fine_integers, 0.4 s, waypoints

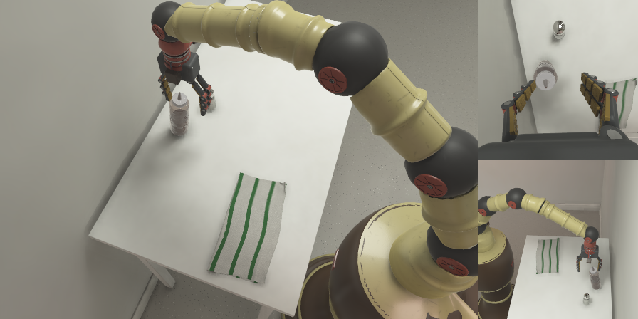R 737 -209 1084, 0 -1 -100, -100 0 0, 101. Camera 376 341 1900, 17 -46 -87, -94 -35 0
73740,-20859,108421,22171,-22239,110,10053

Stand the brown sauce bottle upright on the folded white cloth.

75766,-21586,108415,22177,-22246,125,10054
